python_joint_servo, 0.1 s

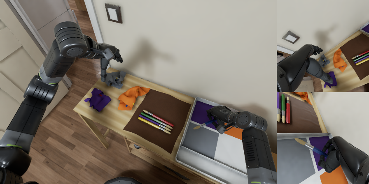R joints 67 39 -61 59 89 -60 -37, 626 -265 888, 0 0 -100, 69 73 0, 3, tips 18 33 107, 18 58 108, 7 45 64, -10 42 57, -22 41 52. L joints 83 33 -39 104 55 -115 45, 499 190 1184, 0 0 -100, -100 0 0, 96, tips 15 12 123, 21 -106 124, 4 -106 125, -13 -107 122, -28 -104 102. Torso joints 310. Base. Camera 182 -123 1613, 50 31 -81, 47 -88 -5
right.servo_j([1.174, 0.674, -1.070, 1.028, 1.547, -1.041, -0.648])
right.gripper.move(0.003)
right.move_thumb(0.018, 0.033, 0.107)
right.move_index(0.018, 0.058, 0.108)
right.move_middle(0.007, 0.045, 0.064)
right.move_ring(-0.010, 0.042, 0.057)
right.move_little(-0.022, 0.041, 0.052)
left.servo_j([1.442, 0.579, -0.682, 1.815, 0.966, -2.015, 0.793])
left.gripper.move(0.096)
left.move_thumb(0.015, 0.012, 0.123)
left.move_index(0.021, -0.106, 0.124)
left.move_middle(0.004, -0.106, 0.125)
left.move_ring(-0.013, -0.107, 0.122)
left.move_little(-0.028, -0.104, 0.102)
torso.move(0.310)
base.move(0.000, 0.000, 0.000)

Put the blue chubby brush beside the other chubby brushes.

right.servo_j([1.170, 0.709, -1.112, 1.210, 1.417, -0.995, -0.360])
right.gripper.move(0.000)
right.move_thumb(0.018, 0.036, 0.105)
right.move_index(0.019, 0.055, 0.106)
right.move_middle(0.007, 0.045, 0.065)
right.move_ring(-0.010, 0.041, 0.058)
right.move_little(-0.021, 0.041, 0.052)
